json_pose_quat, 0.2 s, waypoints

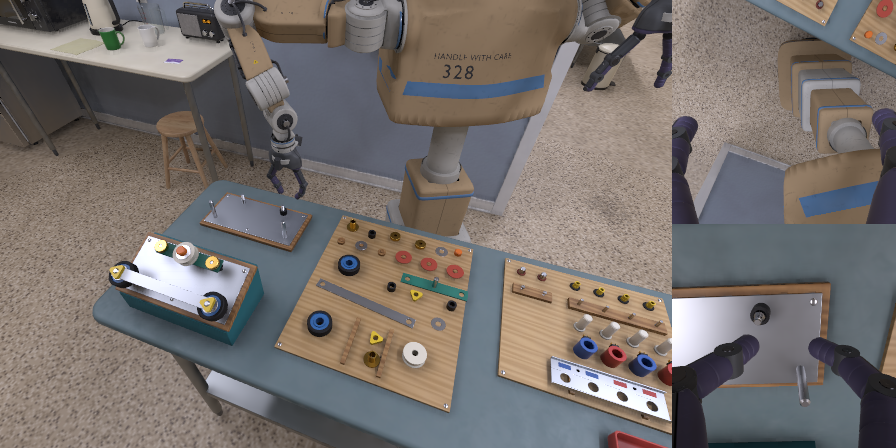R 122 -491 989, 0 0 -100, 52 85 0, 36, tips 0 -27 146, 0 26 147. L 282 201 1341, 0 0 -100, 0 -100 0, 126, tips 0 75 146, 0 -74 147. Base. Camera 915 -450 1653, -70 8 -71, 11 99 0
{"right": {"position": [0.122, -0.491, 0.989], "rotation": [0.002, 0.272, 0.962, -0.001], "gripper": 0.036, "thumb": [0.000, -0.027, 0.146], "index": [0.000, 0.026, 0.147]}, "left": {"position": [0.282, 0.201, 1.341], "rotation": [0.000, -1.000, -0.001, 0.001], "gripper": 0.126, "thumb": [0.000, 0.075, 0.146], "index": [0.000, -0.074, 0.147]}, "base": [0.000, 0.000, 0.000]}

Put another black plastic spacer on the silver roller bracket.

{"right": {"position": [0.138, -0.458, 0.997], "rotation": [0.002, 0.230, 0.973, 0.000], "gripper": 0.037, "index": [0.000, 0.027, 0.147]}}
